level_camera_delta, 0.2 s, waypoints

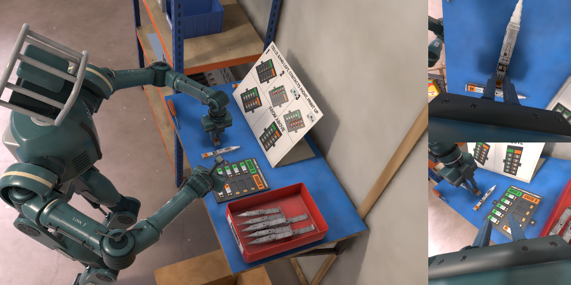R 84 1245 840, 33 66 68, 90 0 -44, 36. L 84 1341 1078, 1 100 0, 93 0 36, 16. Base. Camera 1378, 5 79 62, 100 -6 0

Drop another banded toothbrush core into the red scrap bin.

L500485497500511501485 B500500500
